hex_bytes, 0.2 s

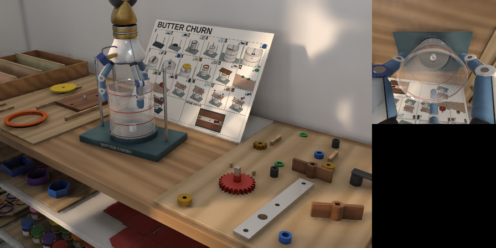R -149 345 1002, 0 100 0, -51 -1 86, 111, tips 0 -65 147, 52 30 147, -56 32 147. Base. Camera 475, -1 39 92, 100 1 0

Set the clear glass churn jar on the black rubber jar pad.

7FA7FF8038008008000CE80D70E7EC9188A07EB6EB8A97ED800800800
